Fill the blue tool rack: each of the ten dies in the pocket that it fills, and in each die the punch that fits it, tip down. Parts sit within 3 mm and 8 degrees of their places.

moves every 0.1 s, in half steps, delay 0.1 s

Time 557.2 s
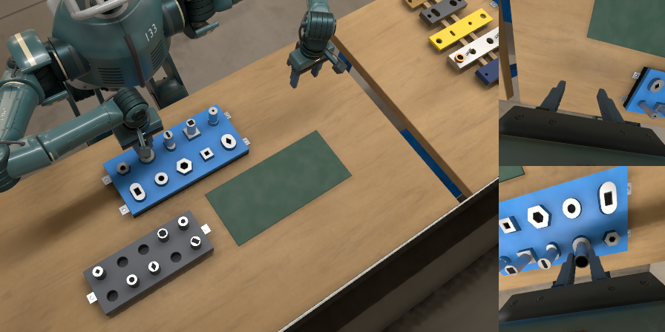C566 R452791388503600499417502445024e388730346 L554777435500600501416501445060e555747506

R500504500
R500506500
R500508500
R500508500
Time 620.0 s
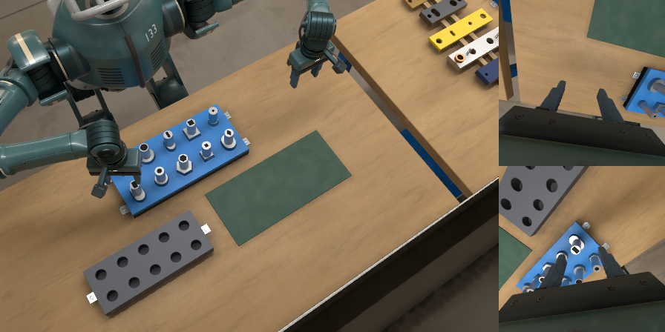C566 R443776358502600498400502493060e368732347 L554777435500600501416501445060e555747506

R449480468500464500500
R449480468500464500500
R448482467499464502500
R448482469499464502500
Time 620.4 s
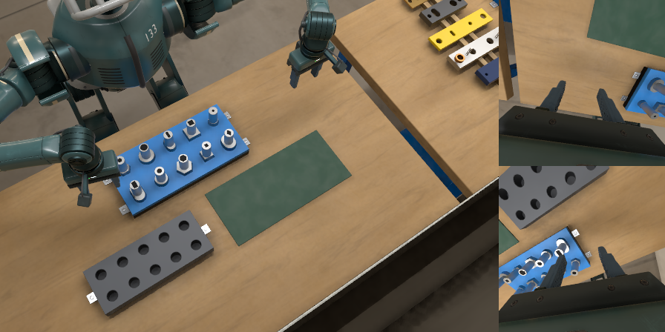C566 R432772351503600498406502467060e358734350 L554777435500600501416501445060e555747506

R453484473499468502500
R463486476500476500500
R475490484500484500500
R487496491501490503500
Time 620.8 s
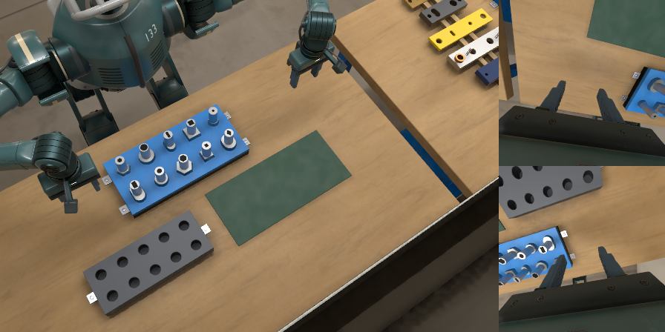C566 R423769346503600498415502448060e350737353 L554777435500600501416501445060e555747506

R495498497
R498500499500498500500
R500500500
hold
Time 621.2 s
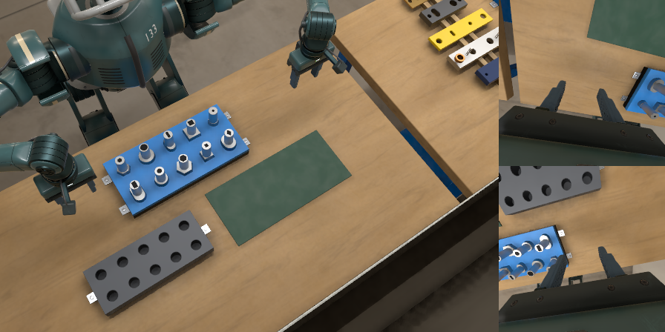C566 R422768345503600498417501445060e349737353 L554777435500600501416501445060e555747506

hold
hold
hold
hold
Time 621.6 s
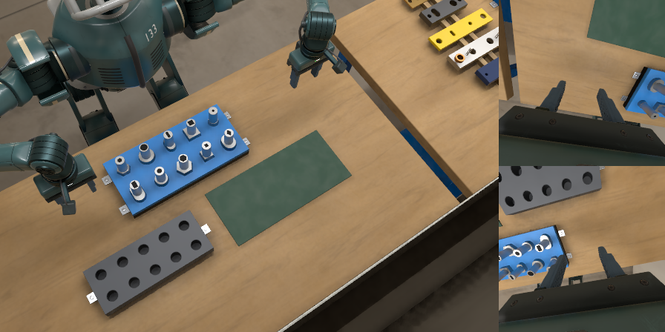C566 R422768345503600498417501445060e349737353 L554777435500600501416501445060e555747506

hold
hold
hold
